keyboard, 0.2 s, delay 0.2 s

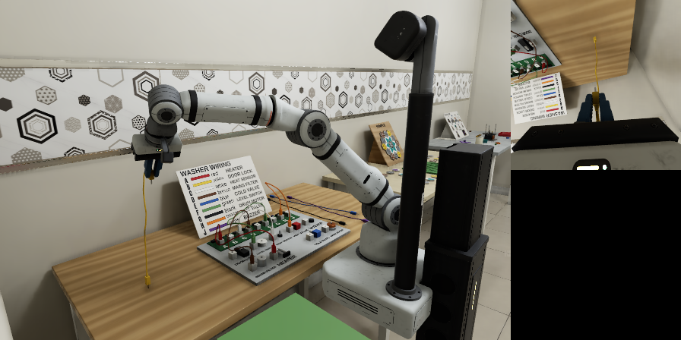R -284 210 837, -37 80 47, -83 -6 -55, 12. Base. Camera 1415, -1 25 97, 100 3 0

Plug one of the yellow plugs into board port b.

> d12 f33 w30 i1 e1 l2 x12
